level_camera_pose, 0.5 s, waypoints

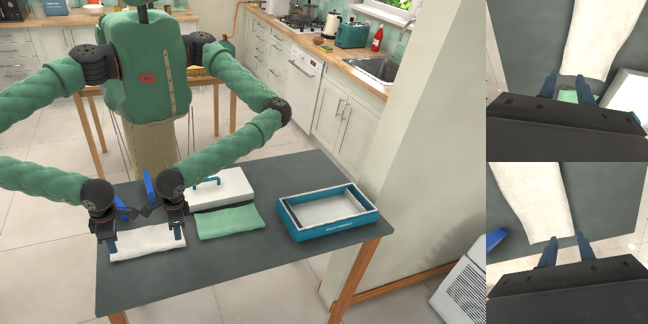R -366 801 605, 0 100 0, 29 0 -96, 36. L -180 801 663, 0 100 0, -30 0 96, 36. Base. Camera 876, 3 61 79, 100 -4 0
R408700401500600500529500404036 L455700416500600500470500596036 B500500500

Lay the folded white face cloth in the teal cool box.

R410714399500600500530500405036 L455714414500600500470500595036
